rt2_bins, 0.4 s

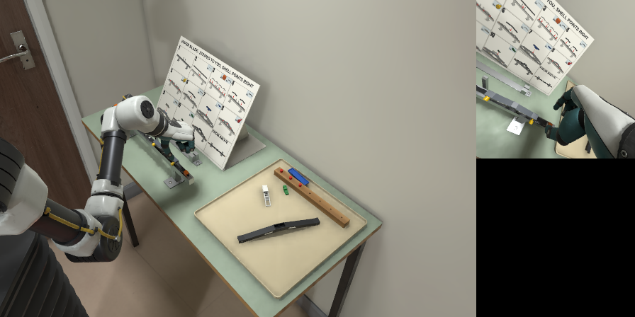R 478 -361 146, 0 0 -100, 61 -79 -1, 22, tips 15 21 124, 15 72 126, 7 44 74, -10 40 66, -21 39 60. Base. Camera -365 -561 916, 73 3 -68, 4 -100 0

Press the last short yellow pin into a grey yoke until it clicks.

0 137 140 114 128 127 138 198 128 128 128 128 128 128 128 128 128 128 128 128 128 128 128 128 128 128
